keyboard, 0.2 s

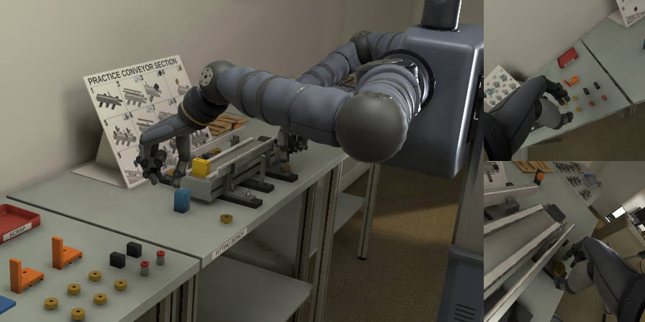R 163 632 1808, -1 100 0, 26 0 97, 25, tips 15 19 124, 15 75 125, 7 43 74, -10 40 66, -21 39 60. L -104 462 1186, 0 100 0, 92 0 -39, 21, tips 15 -28 125, 24 -65 125, 6 -64 125, -10 -40 66, -21 -39 60. Base. Camera 684, 2 33 94, 100 -7 0

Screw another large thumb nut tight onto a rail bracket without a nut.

R> d1 f7 w1 L> f1 x1
